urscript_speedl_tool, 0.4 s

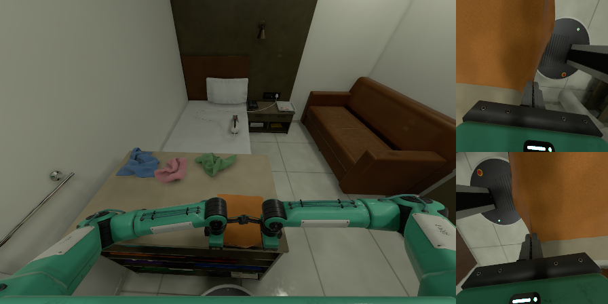R 145 679 203, -1 99 -12, 4 12 99, 2. L -40 677 208, -1 99 -12, -5 -12 -99, 2. Base. Head 0 42. Camera 1520, 0 67 74, 100 0 0

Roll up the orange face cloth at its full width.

speedl(in_tool([-0.001, 0.018, 0.000, 0.55, 0.00, 0.00]), a=5) # right
rq_move(255) # right
speedl(in_tool([0.001, -0.019, 0.000, -0.55, 0.00, 0.00]), a=5) # left
rq_move(254) # left
set_base([0.000, 0.000, 0.000])
set_head([0.00, 0.00])
